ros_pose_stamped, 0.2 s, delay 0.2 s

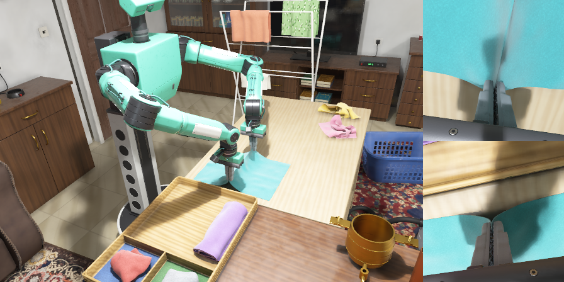R 562 -194 836, 0 0 -100, -100 2 0, 2. L 568 58 836, 1 0 -100, -100 3 -1, 2. Base. Camera 1060 -1191 1668, -43 75 -51, 88 46 -7
right_pose: {position: {x: 0.5622, y: -0.1938, z: 0.8357}, orientation: {x: -0.698, y: 0.716, z: 0.001, w: 0.001}}
right_gripper: {position: 0.0024}
left_pose: {position: {x: 0.5676, y: 0.0577, z: 0.8357}, orientation: {x: -0.698, y: 0.716, z: -0.002, w: 0.002}}
left_gripper: {position: 0.0024}
base: {forward: 0.0000, left: 0.0000, turn_left: 0.000}

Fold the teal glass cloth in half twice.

right_pose: {position: {x: 0.5669, y: -0.1934, z: 0.8850}, orientation: {x: -0.699, y: 0.716, z: 0.002, w: 0.000}}
right_gripper: {position: 0.0000}
left_pose: {position: {x: 0.5722, y: 0.0580, z: 0.8843}, orientation: {x: -0.701, y: 0.713, z: 0.001, w: -0.002}}
left_gripper: {position: 0.0000}
base: {forward: 0.0001, left: 0.0001, turn_left: 0.000}
